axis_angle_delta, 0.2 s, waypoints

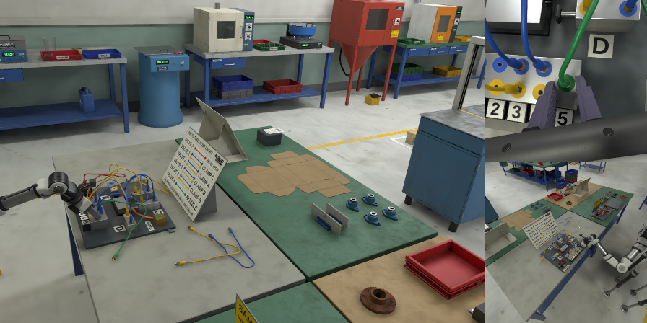R 705 327 74, 50 23 -83, 41 -91 0, 24. Base. Camera 691 -1183 1003, 35 83 -43, 93 -36 5

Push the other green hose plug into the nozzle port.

position: -2.6 -1.1 5.5; rotation: 0.84 0.52 -0.12 0.4
base: 0.0 0.0 0.0
